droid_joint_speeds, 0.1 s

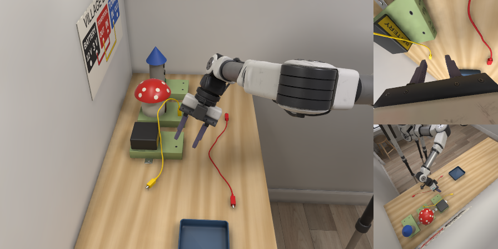R joints -38 108 110 110 -72 -83 17, 779 -10 98, 36 42 -84, -93 11 -34, 46. Torso joints 644. Base. Camera 654 736 763, 13 -77 -63, -99 -16 0

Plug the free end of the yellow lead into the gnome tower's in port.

[0.06, 0.00, 0.21, -0.16, 0.15, 0.07, 0.70, 0.58, 0.000, 0.000, 0.000, 0.00]
